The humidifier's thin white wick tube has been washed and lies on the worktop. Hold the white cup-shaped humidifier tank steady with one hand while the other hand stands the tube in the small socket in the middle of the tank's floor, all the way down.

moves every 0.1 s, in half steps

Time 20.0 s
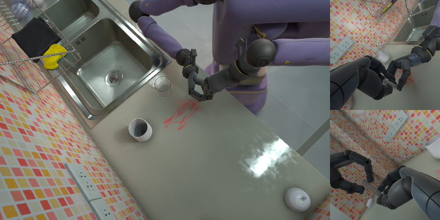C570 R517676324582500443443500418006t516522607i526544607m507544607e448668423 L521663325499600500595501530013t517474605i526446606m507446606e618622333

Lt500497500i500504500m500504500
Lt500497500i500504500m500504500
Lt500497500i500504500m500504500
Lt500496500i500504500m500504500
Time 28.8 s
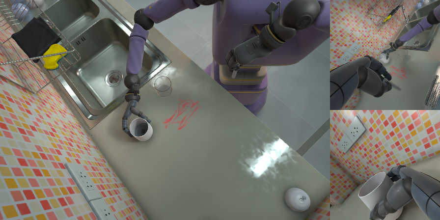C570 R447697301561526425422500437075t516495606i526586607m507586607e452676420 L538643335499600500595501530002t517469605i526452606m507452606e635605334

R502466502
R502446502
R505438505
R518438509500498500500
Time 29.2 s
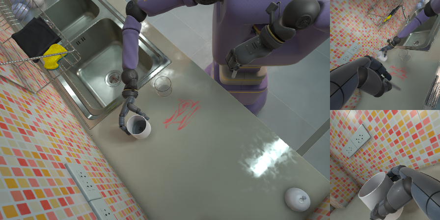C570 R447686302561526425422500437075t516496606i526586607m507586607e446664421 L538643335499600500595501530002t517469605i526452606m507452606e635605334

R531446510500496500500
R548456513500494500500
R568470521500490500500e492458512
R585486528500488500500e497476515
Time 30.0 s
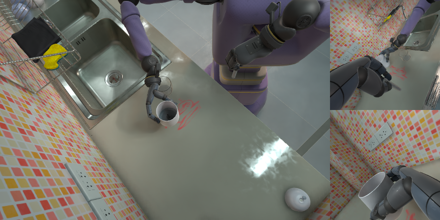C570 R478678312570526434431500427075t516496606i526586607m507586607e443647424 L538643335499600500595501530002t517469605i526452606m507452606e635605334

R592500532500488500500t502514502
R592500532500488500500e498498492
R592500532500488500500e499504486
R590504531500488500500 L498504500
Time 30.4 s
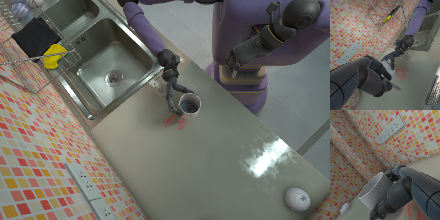C570 R498678318576526440438500422075t517495606i526586607m507586607e442646422 L538643336499600500595501530002t517469605i526452606m507452606e635605334

R588518529500488502500 L484514491
R577532527500490502500e494440399 L468526482
R553550518500494500500e507432372 L456536474
R531562512500496498500e519454372 L449542470
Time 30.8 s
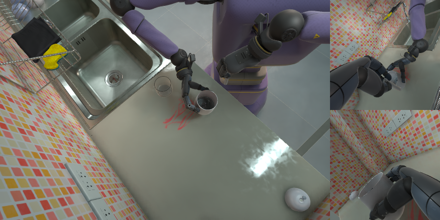C570 R512686323579526445443500418074t517495606i526585607m507586607e442636403 L530649331499600500595501530002t517469605i526452606m507452606e629609333

R516564507e524484395 L446548466
R507552503e524498420 L447546468
R502540502e525500434 L454544475m500504498
R502528502e520496449 L463540479498500498500i500508496
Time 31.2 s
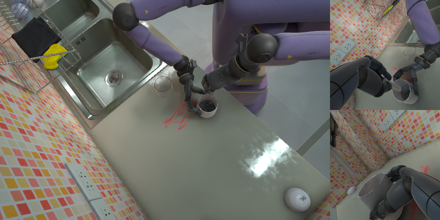C570 R513697323580526445443500418074t517495606i526585607m507585607e447634384 L519659324500600500595500530002t517469605i526452606m507452606e617617335

Re511500475 L472534483i500507497
Rt499514502 L482524489
L491512496
hold
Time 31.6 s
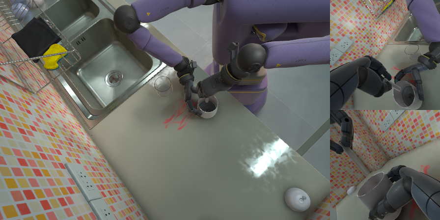C570 R513697323580525445443500418074t519495606i526585607m507585607e448633381 L515663322500600500595500530002t517469605i526452606m507452606e612621336

Rt497515502m500495500 L502500502
hold
L504504501500500502500
L508518500502500508500
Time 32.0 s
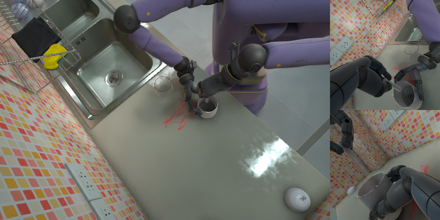C570 R513697323580525445443500418074t518495606i526585607m507585607e448633381 L516664322499600500595501530002t517469605i526452606m507452606e612621336

L514534497503500514500
L518548496504500518500
L520554498504500520500e548560474
Rt497515502 L520556500504500520500e549568478
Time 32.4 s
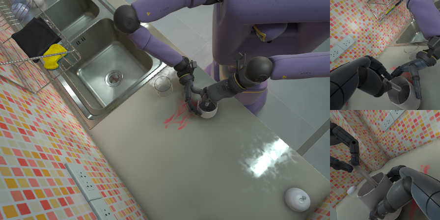C570 R513697323580525445443500418074t518495606i526585607m507585607e448633381 L519675321486599503595513530002t517469605i526452606m507452606e620629331

L516552499504500518500e536566485
L510542500e521554494
L504532501501500504500
L502516502
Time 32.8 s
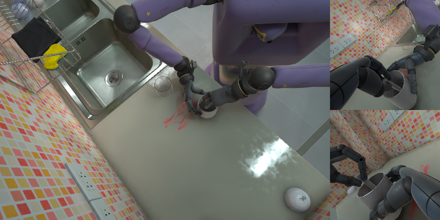C570 R513697323580525445443500418074t517495606i526585607m507585607e448633381 L520683321479598504593519530002t517469605i526452606m507452606e626641329

hold
hold
L501504504
L501510506
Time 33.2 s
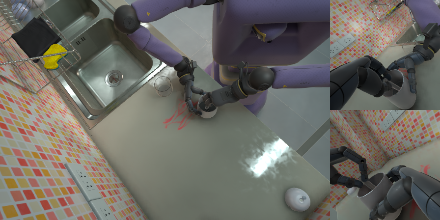C570 R513697323580525445443500418074t517495606i526585607m507585607e448633381 L520684321479598504593519530002t517469605i526452606m507452606e626641329

L503510505
L503506504
Rt496515502m501495500 L502504502
L504504501
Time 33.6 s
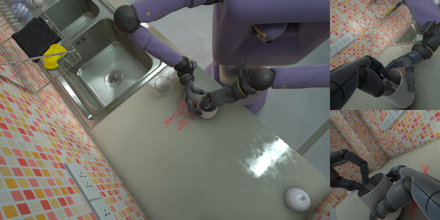C570 R513697323580525445443500418074t517495606i526585607m507585607e448633381 L521685322479598504593519530002t517469605i526452606m507452606e626642329

L508502500
L509502502
L507500507
L507500507
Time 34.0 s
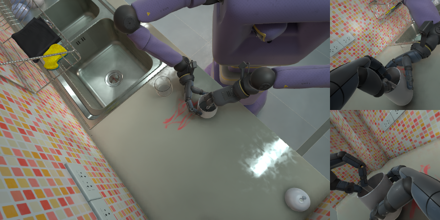C570 R513697323580525445443500418074t517495606i526585607m507585607e448633381 L522685322479598504593519530002t517469605i526452606m507452606e627643329

L504500499
L502502491
L500502498
L501502506
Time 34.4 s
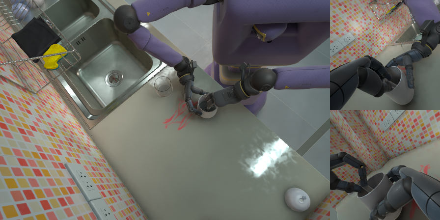C570 R513697323580525445443500418074t516495606i526585607m507585607e448633381 L522685322479598504593519530002t517469605i526452606m507452606e628643329

L501504506
L500506500500500498500
L494506501498500492500
L488506502498500488500t500488495i500508496m500505498
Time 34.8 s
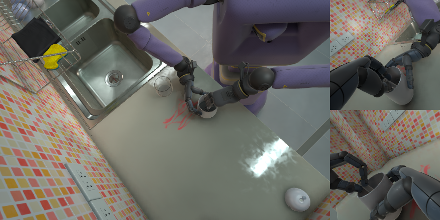C570 R513697323580525445443500418074t516495606i526585607m507585607e448633381 L522685322482598503594516530001t517469605i526452606m507452606e626642329

L491508504498500490500t500486495i500509496
L498508502i500510496
Li500510495
hold
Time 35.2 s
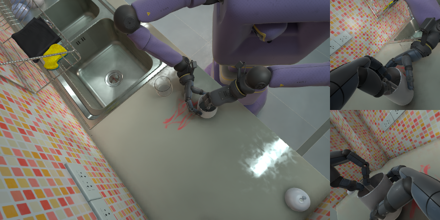C570 R513697323580525445443500418074t516495606i526585607m507585607e448633381 L521685322485599503594513530000t517469605i526453606m507453606e624641330

hold
L502502502
L502496502500500502500
L502492502501500506500
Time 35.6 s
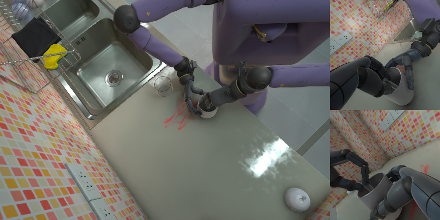C570 R513697323580525445443500418074t516495606i526585607m507585607e448633381 L521685322484599503594514530001t517469605i526453606m507453606e624641330

L502490502502500508500t500489496i500508496
L500494502499500506500t500491497i500507497m500504499
L498496500499500506500
hold
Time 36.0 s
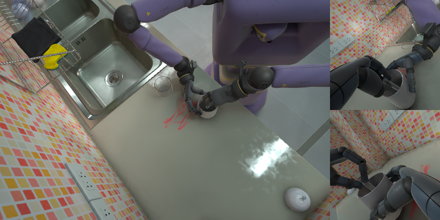C570 R513697323580525445443500418074t516495606i526585607m507585607e448633381 L521683322479598503593519530001t517469605i526452606m507452606e626642329

Lm500504498
hold
hold
L502504500498500502500
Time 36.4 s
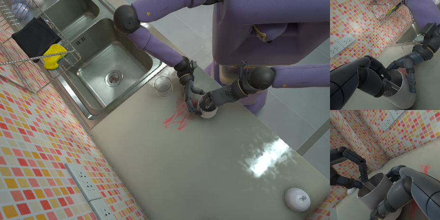C570 R513697323580525445443500418074t516495606i526585607m507585607e448633381 L521683322479598503593519530001t517469605i526452606m507452606e626642329

L502506498499500504500
L502506500499500504500
L502506502
L502506502
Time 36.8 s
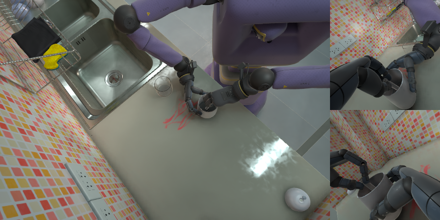C570 R513697323580525445443500418074t516495606i526585607m507585607e448633381 L521685321477597502593521530001t517469605i526452606m507452606e627643329

hold
Rt498515502 L502504502
L504504501
L506502501
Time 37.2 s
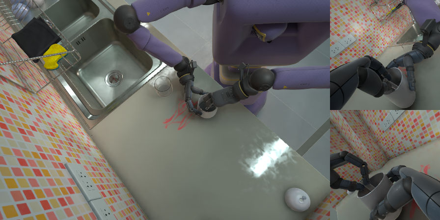C570 R513697323580525445443500418074t517495606i526585607m507585607e448633381 L521685321477597502593521530001t517469605i526452606m507452606e627644329

L509500502
L509500504
L507502505
L504502499
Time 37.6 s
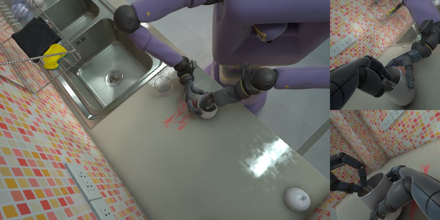C570 R513697323580525445443500418074t517495606i526585607m507585607e448633381 L522685322477597502593521530001t517469605i526453606m507453606e629644329

L503502493
L502500498
L501502506
hold
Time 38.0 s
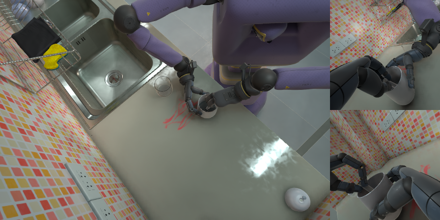C570 R513697323580525445443500418074t517495606i526585607m507585607e448633381 L523686321477597503593521530001t517469605i526453606m507453606e629644329

L498504502500500498500
L494504499500500492500e482486504
L490504502500500488500e473480506
L492502502498500492500
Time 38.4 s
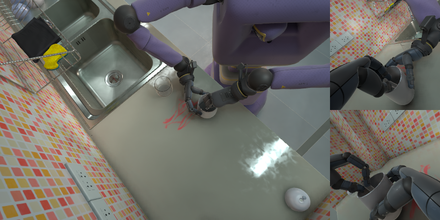C570 R513697323580525445443500418074t517495606i526585607m507585607e448633381 L521686321483598502594516530001t517469605i526453606m507453606e626642329

hold
hold
hold
L493502504500500490500
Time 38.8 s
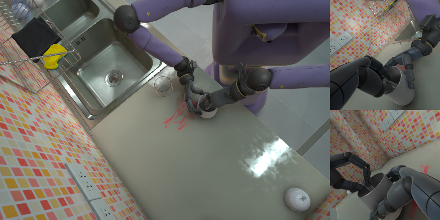C570 R513697323580525445443500418074t517495606i526585607m507585607e448633381 L521687321484599502594515530001t517469605i526453606m507453606e625642329

L482504504498500480500e454494515
R498506502 L480506504498500480500e453500518
L486510503499500486500e464506513
L494512501500500492500e479508508
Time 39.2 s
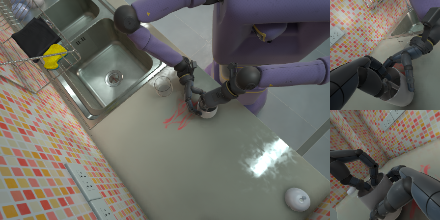C570 R513697323580525445443500418074t517495606i526585607m507585607e448633381 L517688321497600501595503530001t517469605i526453606m507453606e616641332

L500516502
L502514502
L502512502
L500506502
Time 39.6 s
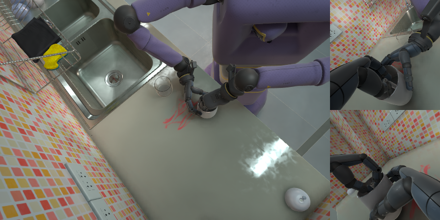C570 R513697323580525445443500418074t517495606i526585607m507585607e448633381 L518691321497600502595502530001t517469605i526453606m507453606e615643333

L500504502
hold
hold
Lt500495498i500503498m500502499
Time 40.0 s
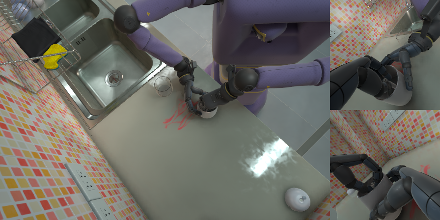C570 R513697323580525445443500418074t517495606i526585607m507585607e448633381 L517691321497600502595502530001t517469605i526453606m507453606e615643333

Lt500499500i500499500m500499500
Lt500502500i500498500m500498500
Lt500504500i500496500m500496500
Lt500507500i500492500m500492500
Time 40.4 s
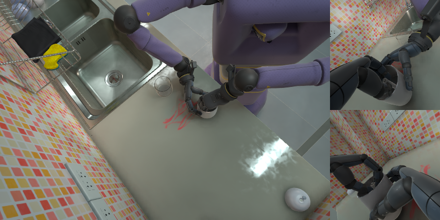C570 R513697323580525445443500418074t517495606i526585607m507585607e448633381 L517691321497600502595502530007t517472605i526450606m507450606e615643333

Li500492500m500492500
Lt500503500i500495500m500495500
hold
hold
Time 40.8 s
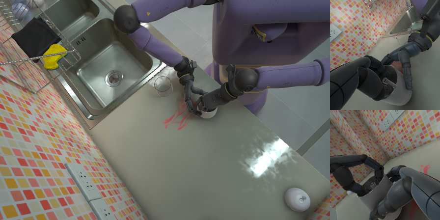C570 R513697323580525445443500418074t517495606i526585607m507585607e448633381 L517691321497600502595502530017t517476605i526444606m507444606e615643333

hold
Lt500500501m500499501
Lt500499500
Lt500495499i500503499m500501500
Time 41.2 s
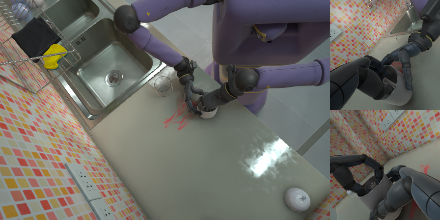C570 R513697323580525445443500418074t517495606i526585607m507585607e448633381 L517691321497600502595502530016t517476605i526444606m507444606e615643333

L500490502t500497499i500502499m500500499
L500474502t500505500i500495500m500494500
L503454504t500514501i500487501m500487501
L505436503t500517501i500485501m500485501
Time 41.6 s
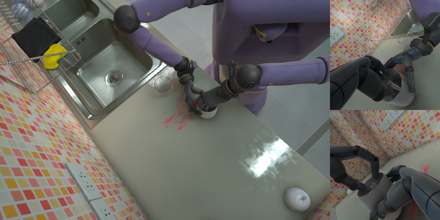C570 R513697323580525445443500418074t517495606i526585607m507585607e448633381 L518684321497600501595502530029t517481606i526437607m507437607e615641333

L517426511
L538426527
R500496502 L559430539e560450482
R500480502 L568436545e566438484
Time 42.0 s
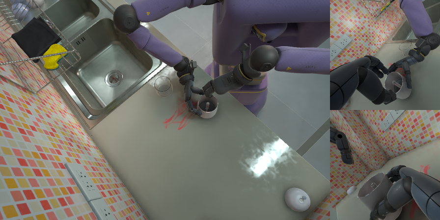C570 R513697323579526445443500418074t515495606i526585607m507585607e448633381 L526668327497600501595503530046t517491606i526429607m507429607e623631330

R498460502 L566442546e562436492
R498444502 L561450541e558446496
R492442500 L547462531e543464499
R483450495500502500500e482486563 L533476522e528482498
